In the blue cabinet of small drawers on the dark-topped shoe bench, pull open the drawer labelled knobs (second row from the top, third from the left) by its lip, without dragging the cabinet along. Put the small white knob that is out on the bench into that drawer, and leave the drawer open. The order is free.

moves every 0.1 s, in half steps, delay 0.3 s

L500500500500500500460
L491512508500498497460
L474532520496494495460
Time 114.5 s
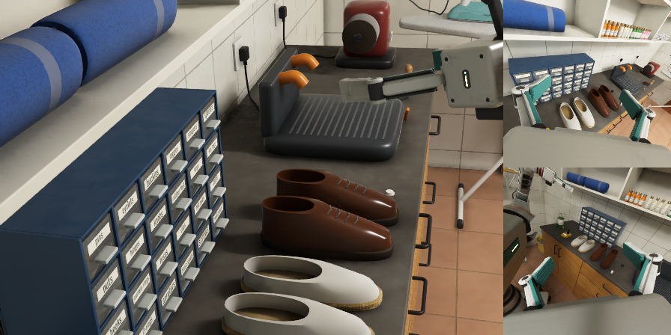C527 R667576522408526470461457582144e773628560 L537565437443528578581501559144e558611335

L452560539494488488460
L434582552491482485460
L422598564489478481463
L417604567487474477500
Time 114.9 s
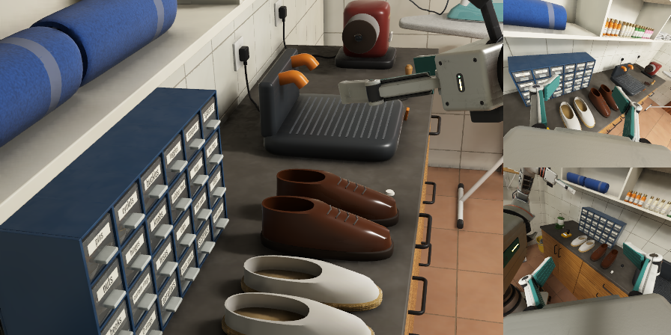C527 R667576522408526470461457582144e773628560 L535567439443530576580500560103e558611335

L416608566486472476500e447478558
L412610564484470475500e435486574
L410612560484468475500e426504589
L409612556482466474500e418522609
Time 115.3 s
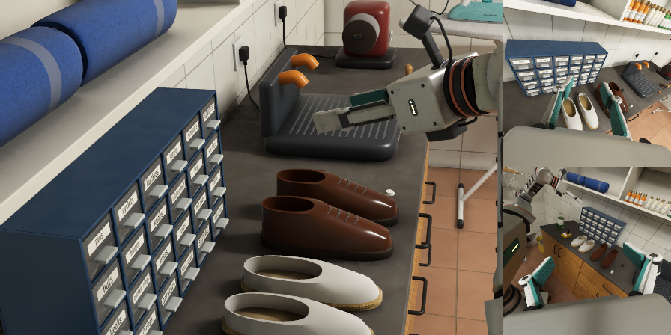C527 R667576522408526470461457582144e773628560 L523582449438541567572495569062e555608339

L408614550481464475500e413552625
L406616546481464475500
L411614540483466476500
L420606531484470478500e456558595
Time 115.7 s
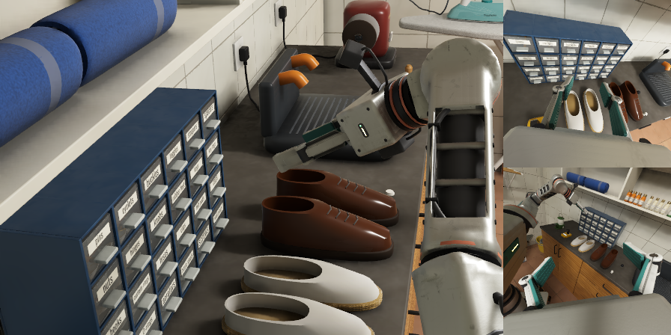C527 R667576522408526470461457582144e773628560 L509599459435555552559494581062e544607352

L426600526486472482500e474524566
L425596525487474485500e483502545
L422598523485474486500e485492542
L430588519487478487500e488494539
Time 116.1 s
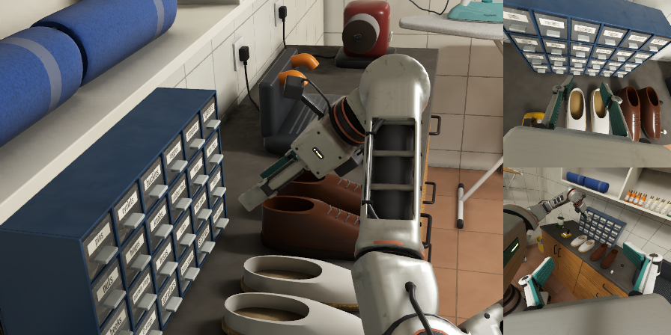C527 R667576522408526470461457582144e773628560 L495617465435568535543495590062e533618371

L443570514490484490500e490496535
L465542509494490495500e494498521
L482520504
hold
